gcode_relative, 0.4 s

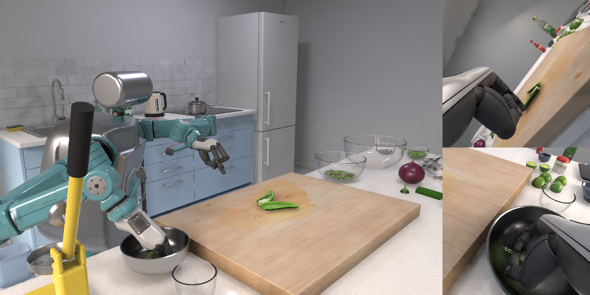R 351 -473 9, 18 46 -87, 69 -69 -22, 0, tips 18 34 106, 19 55 108, 7 44 63. L 484 -129 109, 51 -26 -82, -54 64 -54, 0, tips 21 -44 80, 18 -48 125, 6 -44 74. Camera 504 -1213 431, -2 97 -22, 100 2 -1

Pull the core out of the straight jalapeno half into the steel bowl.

T1 G91 G1 X0.0 Y0.0 Z0.0 A0.0 B0.0 C0.0 S4.5
T1 M100 (thumb) 0.0 -1.3 -0.2
T1 M100 (index) -1.0 4.3 -0.1
T1 M100 (middle) 0.0 -0.2 5.0
